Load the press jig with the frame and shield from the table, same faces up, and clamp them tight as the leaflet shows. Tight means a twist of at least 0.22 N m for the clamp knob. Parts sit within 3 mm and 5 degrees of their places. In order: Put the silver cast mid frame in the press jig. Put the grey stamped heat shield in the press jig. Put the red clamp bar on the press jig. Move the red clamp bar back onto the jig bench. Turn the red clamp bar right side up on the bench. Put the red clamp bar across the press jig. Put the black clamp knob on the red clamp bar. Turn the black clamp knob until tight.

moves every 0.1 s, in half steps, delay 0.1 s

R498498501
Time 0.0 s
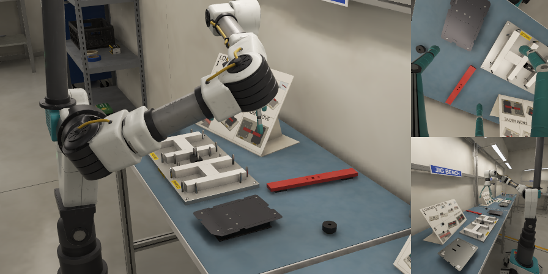C524 R526643610500600500464500593175t500404700i583548700m417548700e522586520

Rt500498499i502501499m498501499
Rt500490495i509505495m491505495
Rt500480489i517510489m483510489
Rt500477486i520512485m480512485
Rt500483489i516509488m484509488
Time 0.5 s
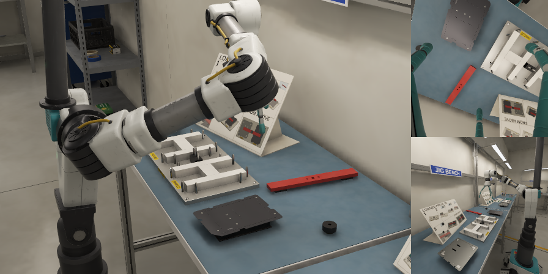C524 R526643610500600500464500593175t500384689i599557689m401557689e522586520

Ri509505493m491505493
Rt500497498
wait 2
B500503500
B500511501
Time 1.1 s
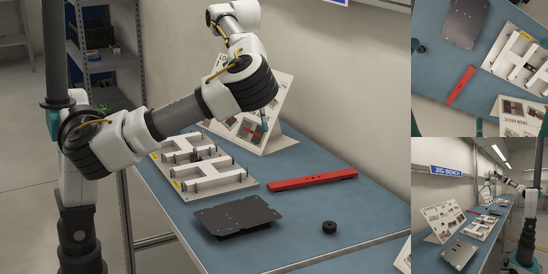C524 R526643610500600500464500593175t500375683i608562683m392562683e522586520

B501523501
B501535502
B501545502
B501554503
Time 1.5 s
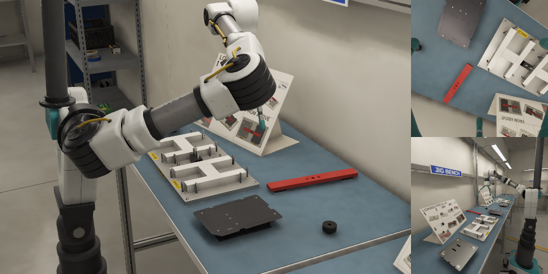C524 R523643619499600501463499593175t500375683i608562683m392562683e517585535

B502561503
B502566503
B502569503
B501570504
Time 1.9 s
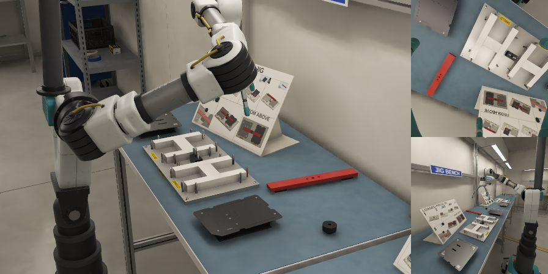C524 R513643646500600500462500593175t500375683i608562683m392562683e509585560

B501570504
B501567504
B502563503
B502556503
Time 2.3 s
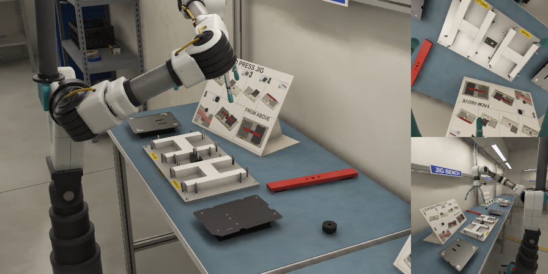C524 R503643673500600500461500592175t500375683i608562683m392562683e499586586

B502548503
B501538502
B500527501
B500515501
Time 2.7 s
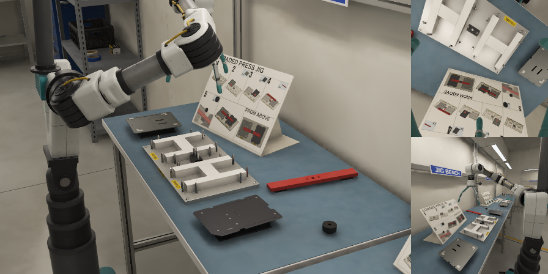C524 R496643692500600500461500592175t500375683i608562683m392562683e494586601

hold
hold
hold
hold
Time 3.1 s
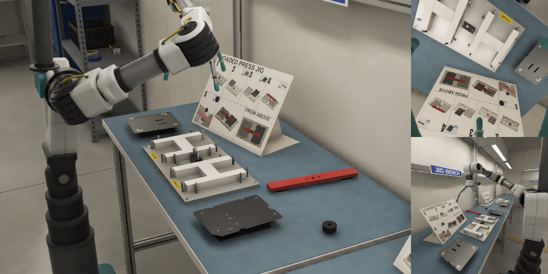C524 R495643693500600500461500592175t500375683i608562683m392562683e493586602

hold
hold
R481508524500488500500t500506502i495497502m505497502 B500500500
R467522539500476500500t500512506i490494506m510494506
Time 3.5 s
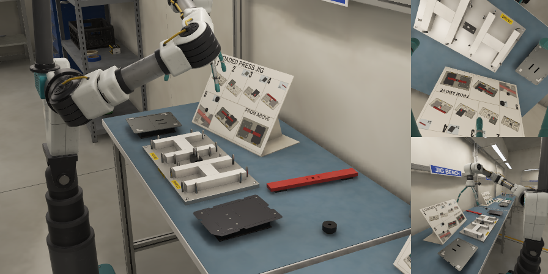C524 R495643693500600500461500592175t500376683i608562683m392562683e493586603

R449536559500462500500t500503502i495497503m505497503
R437546574501452498500t500515506i481489508m519489508
R425554588501442498500t500504502i496498502m504498502e507522584
R419558595501438498500t500513505i487493506m513493506
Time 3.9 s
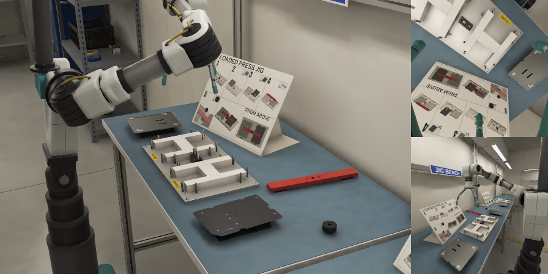C524 R489648701500600500444500583175t500390689i592553690m408553690e495589613

R416562598500434500500t500517506i481489507m519489507
R416564600500434500500t500496499i506503498m494503498
R416564600500432500500t500495499i505503499m495503499
R414564599500434500500t500510505i496498504m504498504e487540604
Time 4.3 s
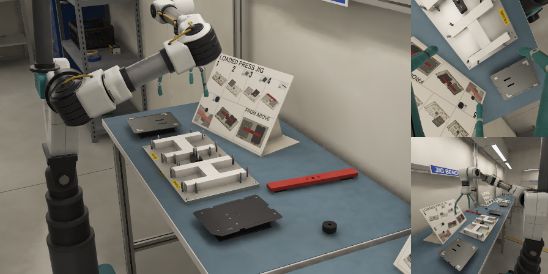C524 R477658716500600499419500559175t500395692i587550694m413550694e494594629

R414564599500432500500t500513508i491495507m509495507e480540606
R414562599502434501500t500503504i499499504m501499504e476540605
R416562600502432501500t500488497i510505497m490505497e471542604
R416562600502434501500t500485492i513507492m487507492
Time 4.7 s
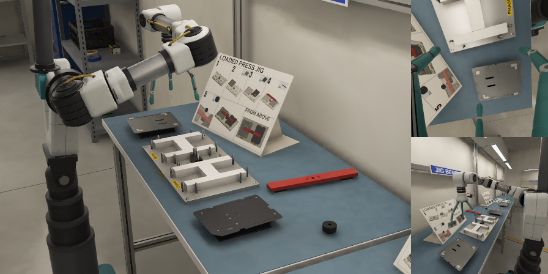C524 R464668731500600499404500527175t500403698i585549698m415549698e491599646

R417568596502434499500t500488492i511507492m489507492
R420572591502436499500
R435576576502440499500t500497498i503502497
R447578559502446501500
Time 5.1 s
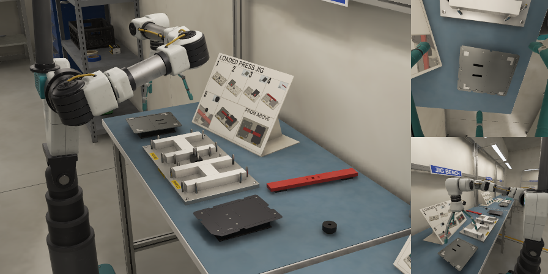C524 R452678745500600500400500492175t500388690i597556690m403556690e484607662

R468574537500456500500m500500499
R480564520500464500500
R491544510
hold
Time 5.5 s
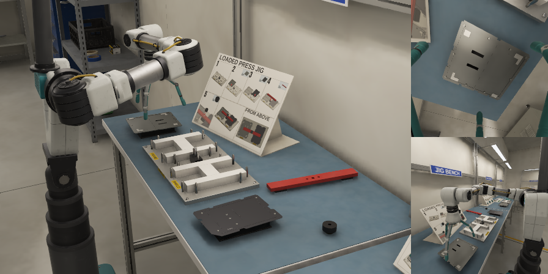C524 R447689751500600499405500469175t500387689i597556689m403556689e482614667

hold
hold
hold
hold
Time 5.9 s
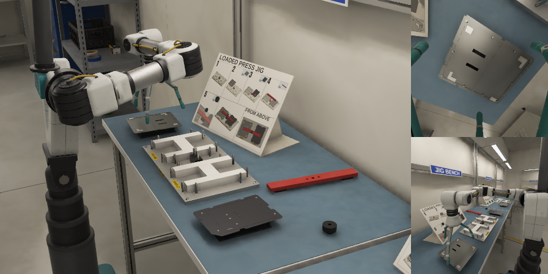C524 R447691752500600500406500466175t500387689i597556689m403556689e482615667

hold
R496498499
R496496499
hold
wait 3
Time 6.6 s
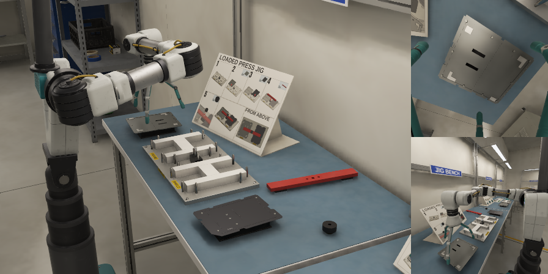C524 R447691752500600500406500466175t500387689i597556689m403556689e482615667

R499512498500498500500e503504495
R499528498e503510497
R499544498
R496552499
R496550499
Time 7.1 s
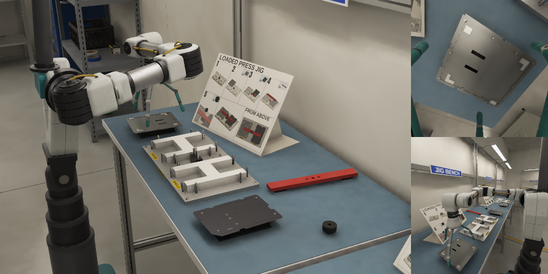C524 R447696751500600500406500465175t500387689i597556689m403556689e482617667

R496542499t500504503i498499502m502499502
R498528499t500509506i493496506m507496506
R498516499t500513508i490494508m510494508
R498508499t500513507i489494508m511494508
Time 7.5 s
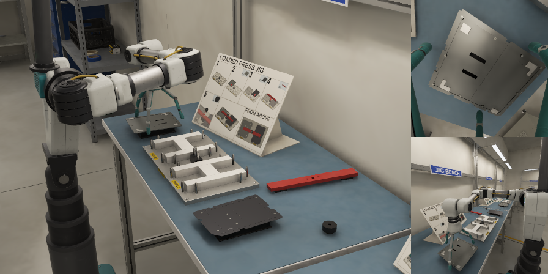C524 R447702751500600500406500465175t500394694i593554693m407554693e482620667

Rt500512504i489494505m511494505
Rt500499500i497498501m502499501
Rt500502500i490495503m509495503
Rt500508502i482491506m518491506
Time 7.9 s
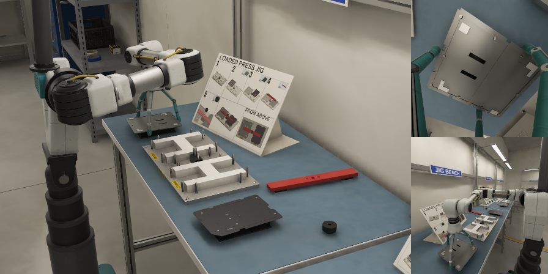C524 R447702751500600500406500465175t500403699i588550696m412550697e483620667

Rt500515504i475487508m524487508
Rm524488507
Rm524489507
R498496499i476490507m524490507
R498482499
R498462499
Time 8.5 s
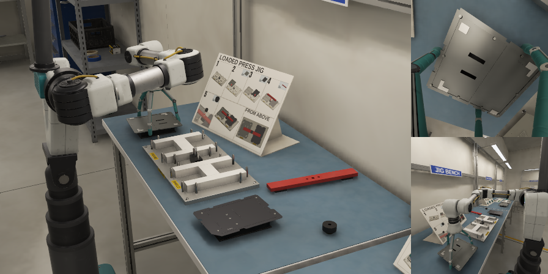C524 R447702751500600500406500465175t500409700i587547697m413547697e483620667

R502434494m524491507
R507416483e510454478
R522414454502498501500e527452453
R540426426e543454424
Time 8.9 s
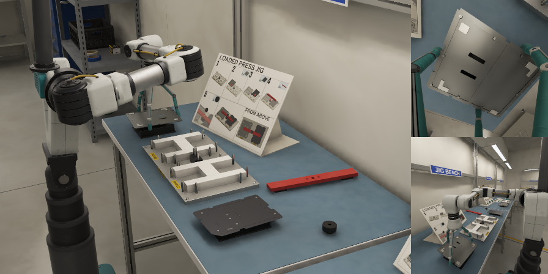C524 R447693750500600500406500465175t500409700i587547697m413547697e484614664

R556448397500496500500e559474395
R567470381i475491507m525491507e563488380
R569486373498496499500e561498369
R571494370e554500365
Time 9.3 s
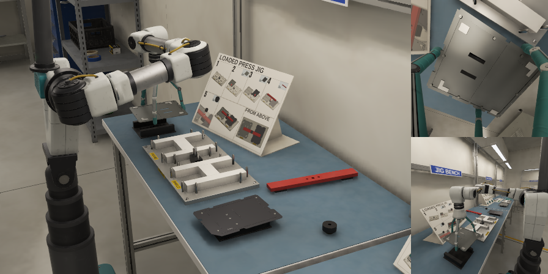C524 R456686735500600501407501464175t500409700i587547697m413547697e493611647

R571498370498496499500e547502361
R570498369e540504357
R569500371498496499500e531508357
R568502375i475492507m526492507e523508359
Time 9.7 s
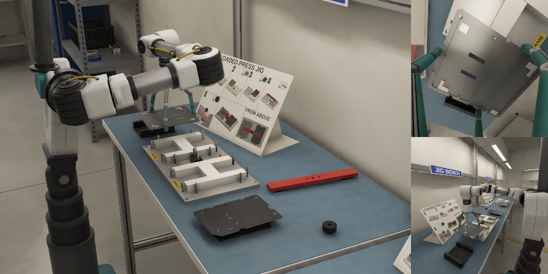C524 R467686715500600501407501462175t500409700i587547697m413547697e500611626

R561510386
R553522400498498501500
R537536429
R524542457
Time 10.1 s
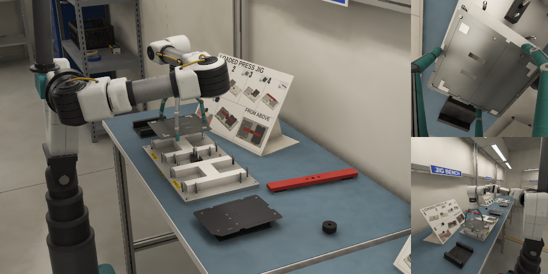C524 R477688698500600501408500461175t500409700i587548697m413548697e502614608

R509534480
hold
Ri474493507m525492507
hold
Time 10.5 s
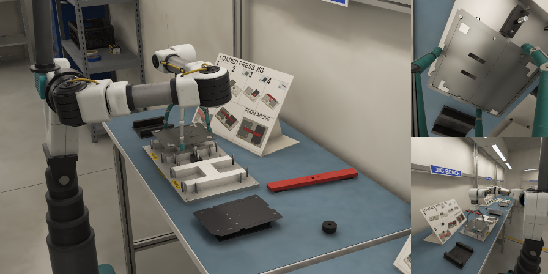C524 R479693694500600500408500461175t500409700i587548697m413548697e502617605

hold
hold
R496502501
R493506502501498498500t500508502m526493507
R493510502
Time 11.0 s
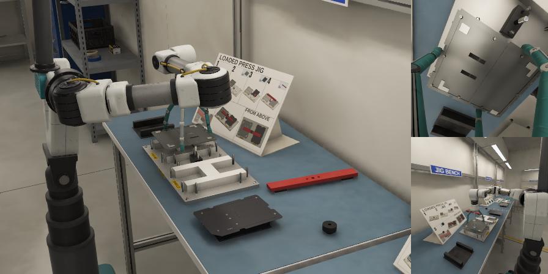C524 R479693694500600500408500461175t500410700i587548697m413548697e502617605

R495512503
R498512501
R498512501
R496510501
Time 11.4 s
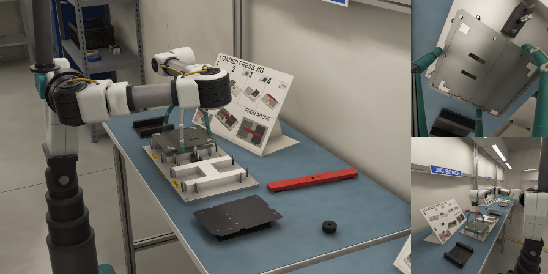C524 R479695694500600500408500460175t500410700i587548697m413548697e502618606

R496510501
R498510501
R498512501
R498512501t500507502i473493507m527493507
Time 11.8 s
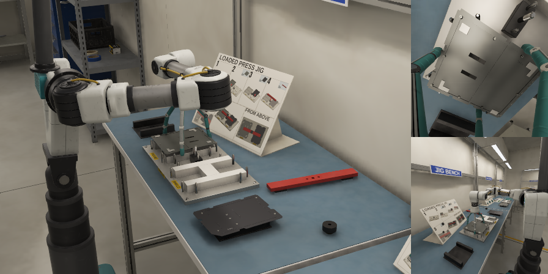C524 R479697694500600500408500460175t500410700i587548697m413548697e502619606

R498512501
R498510501
R498508501
R498506501t500506502
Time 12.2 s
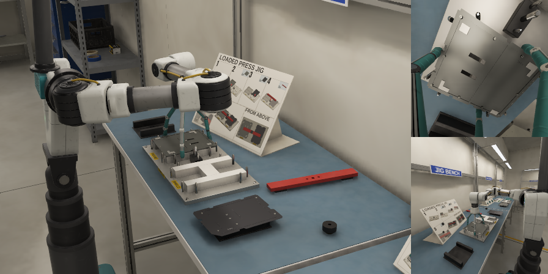C524 R479699694500600500408500460175t500410700i587549697m413549697e502621606

R498506501
R498506499
R498508499
R498498501
Ri473493507
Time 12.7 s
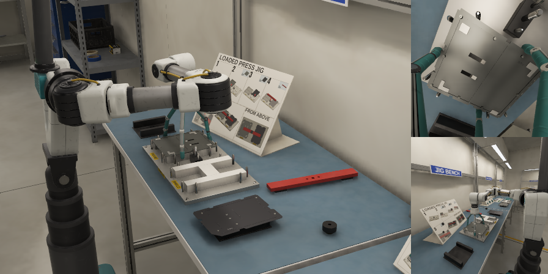C524 R479700694500600500408500460175t500409700i587549697m413549697e502621606

hold
Rt500506501
hold
Rt500505501
R498498499i475492507m525492507
Rt500502501i488497504m512497504
Rt500500501i500501500m500501500
Rt500499500i501501499m499501499
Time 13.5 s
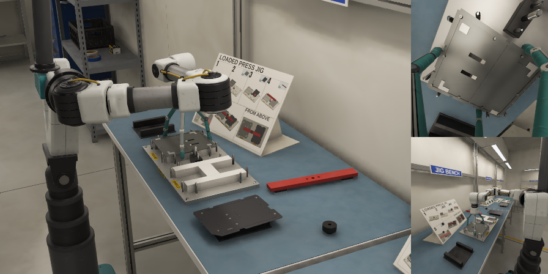C524 R479700694500600500408500460175t500408700i589550696m411550696e502621606

Rt500499500i501501499m499501499
R496480501t500498500i501501499m499501499
R496456499t500497500i502501498m498501498
R500426492t500486493i508505493m492505493
R506404479t500489494i505504496m495504496
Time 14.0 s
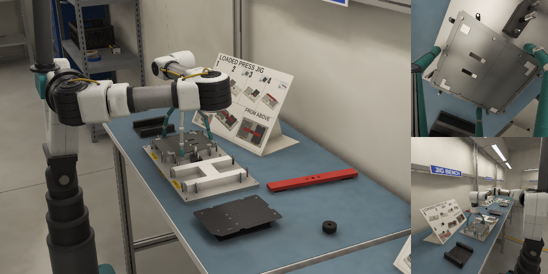C524 R479695694500600500408501460175t500402698i592551693m408552693e502619605

R519404451t500500501i495499504m505499504
R532422419t500503503m509496507e485466407
R542450389t500504503i491495507m510495507e478484378
R550472373t500503501i496498503m505497503e470496356
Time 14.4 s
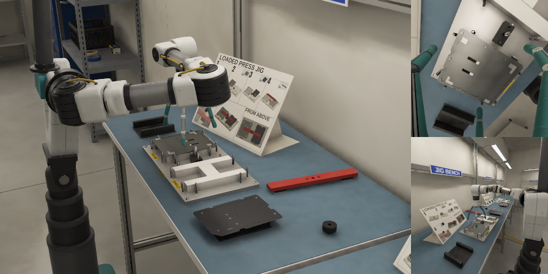C524 R483683684501600501408501460175t500400698i587551697m413550697e500613594

R552488365t500505502i498499501
R553494363498498501500t500502501i499499501
R553498363
R553498363498498499500
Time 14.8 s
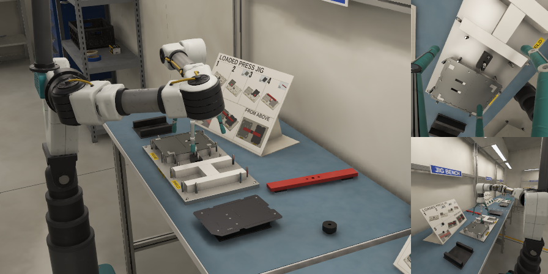C524 R491682663500600501409500459175t500403699i585549699m415549699e494614572

R553498363
R553498363
R553498363498498499500e421520382
R553498363e418516394
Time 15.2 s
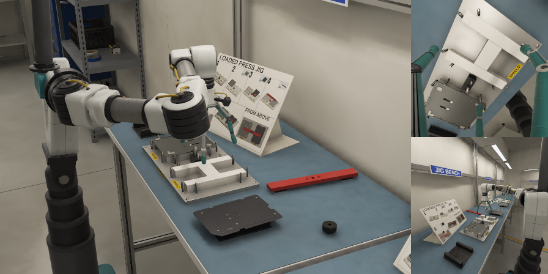C524 R500682642500600501409501459175t500403699i585549699m415549699e484618552

R553498361
R553498363
R553498363
R553498361498498499500
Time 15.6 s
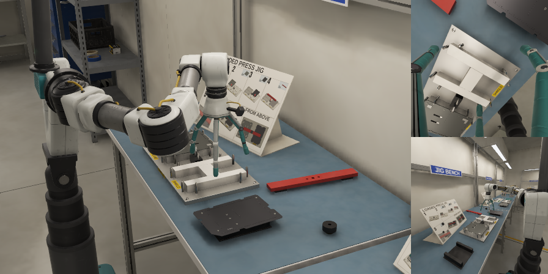C524 R509682621500600501409500458175t500403699i585549699m415549699e471621538

R553498361
R553496361
R553498363
R552500365
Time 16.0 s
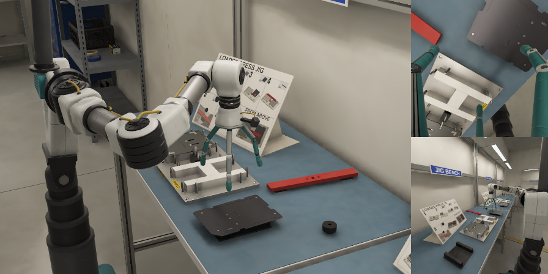C524 R517682600500600501410500457175t500403699i585549699m415549699e460623529

R550510374
R542524389
R530540417499498498500
R518548449
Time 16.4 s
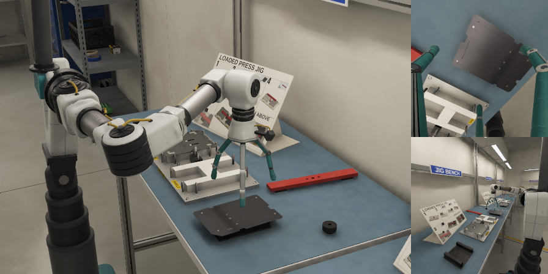C524 R525685582500600501410500457175t500403699i585549699m415549699e453625525

R507544475
hold
R499512498500500500500
hold
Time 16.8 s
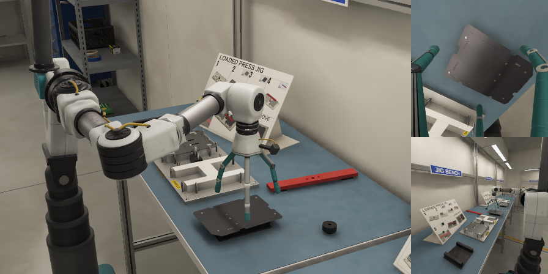C524 R526691578500600500410500456175t500403699i585549699m415549699e452625524

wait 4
R497496503
hold
hold
R497496503
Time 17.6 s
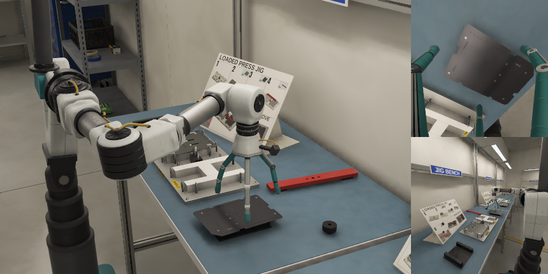C524 R526691579500600500410500457175t500403699i585549699m415549699e452625524

hold
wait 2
R499510502
R500526500
R500542500
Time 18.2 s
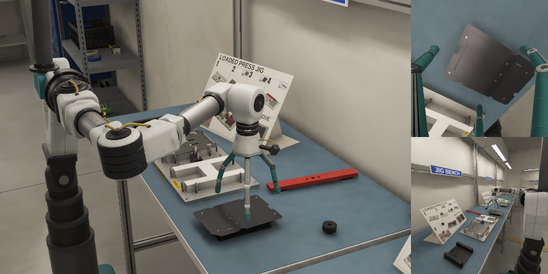C524 R526692579500600500410500457175t500403699i585549699m415549699e452626524

R498550499
R498548501
R498538501t500504500i496498500m502499501
R498526501t500509500i491495500m507496501
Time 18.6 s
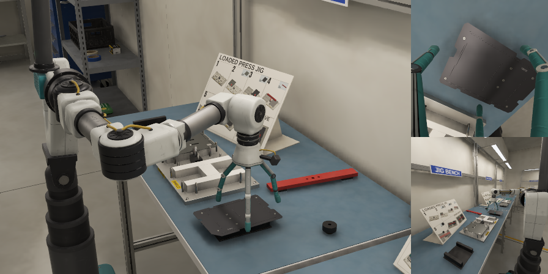C524 R526699579500600500410500457175t500404700i584548699m416549699e452626524

R498514501t500512500i489494500m510494501
Rt500512500i490494500m510494500
Rt500500501i498499501m502499501
Rt500502502i491496504m509496504
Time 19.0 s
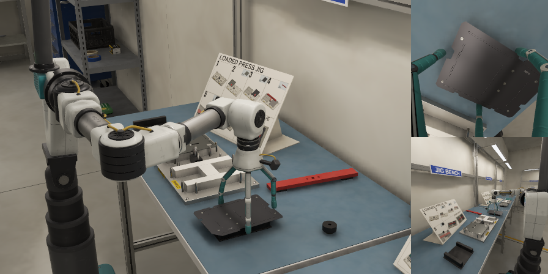C524 R526701579500600500410500457160t500417700i576542699m422543699e452626524

Rt500509503i482491505m518492506
Rt500516502i475487504m524487505
Ri476489504m524489505
Ri476490504
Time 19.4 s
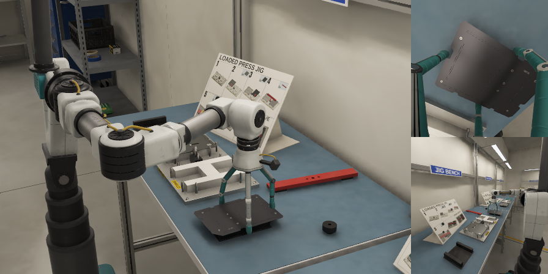C524 R526701579500600500410500457152t500423702i575539700m423540701e452626524

Ri476491504m525491504
hold
Ri475492504
R498496501m524492505
R496480501
R495460503
R496432509m525492505
R492412523i475492504m526492504
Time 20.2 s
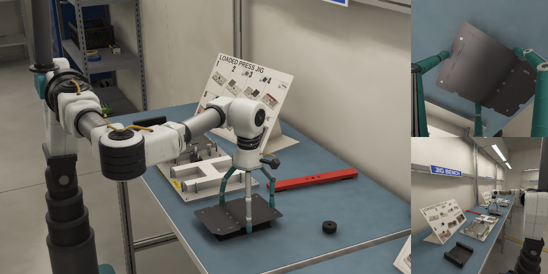C524 R526699579500600500410500457152t500424702i575539700m423540701e452626524

R482412553i475493504
R471424586498502499500m526493504
R461448616i474493504m525493504
R456470635
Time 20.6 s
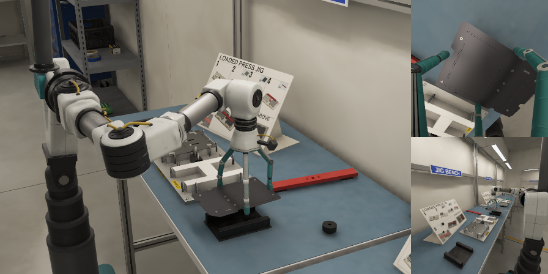C524 R524687587501600500410501457152t500424702i575539700m423541701e457625526

R454486643500504500500m525493504e567484545
R454494645i474493504e569480551
R453496647e572476558
R453496647502504501500m525494504
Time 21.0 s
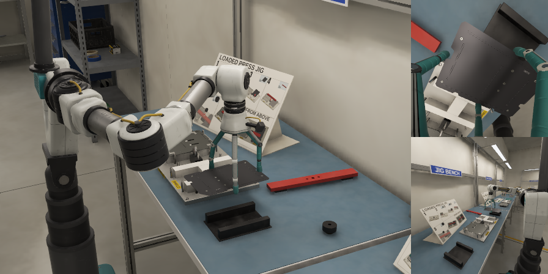C524 R517684608501600499409500458152t500424702i575540700m423541701e467622534

R451496646i474493504
R452500643
R455510631500502500500i474494504
R462522614500502500500e561496576
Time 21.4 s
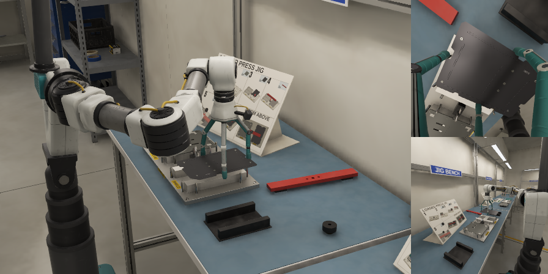C524 R511684630501600500408500460152t500424702i575540700m423541701e480620547

R472536584e541502550
R480542551m526494505
R490534524
R494520509
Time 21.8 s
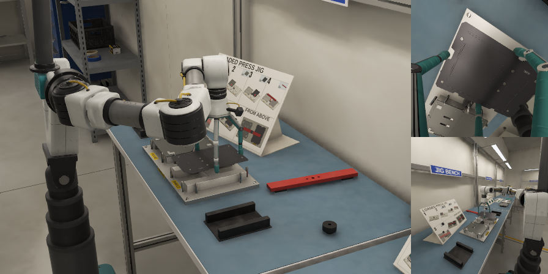C524 R507690643501600499408500461152t500425702i574541700m423542701e486621554

R497508503502500501500
R497500503m527494504
R498498501i474494504
Rt500505501
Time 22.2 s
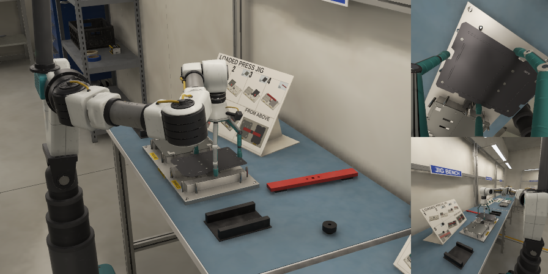C524 R506692643500600500408500461152t500425702i575541700m423543701e486621554

Rm526494504
R498502499500502500500
R500506500
R500510500
R500510500
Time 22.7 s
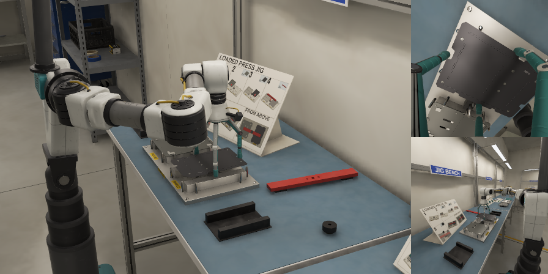C524 R507693643500600500408500461153t500425702i575541700m423543700e486622554

R498512499
R498512501i473494504
R496514501
R498512501t500504501
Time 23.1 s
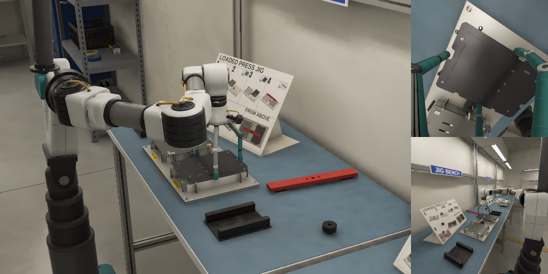C524 R507695643500600500408500461153t500425702i575541700m423543700e485622554

R498512501i473494504
R498512501m526495504
R498512501
R496510501
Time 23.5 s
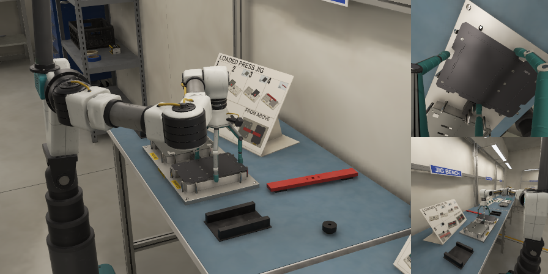C524 R507697643500600500408500461153t500425702i575541700m423543700e486624554

R496508501i473495504
R498506501
R498504501
R498506501m527495505
